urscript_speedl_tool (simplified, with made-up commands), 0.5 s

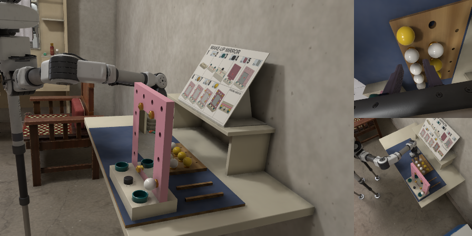R -37 418 1115, 13 94 -32, 93 0 38, 41. Base. Camera 501, 2 28 96, 100 -7 0

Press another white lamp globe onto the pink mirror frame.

speedl(in_tool([0.015, -0.001, 0.037, 0.00, 0.00, 0.00]), a=5)
rq_move(159)
set_base([0.000, 0.000, 0.000])
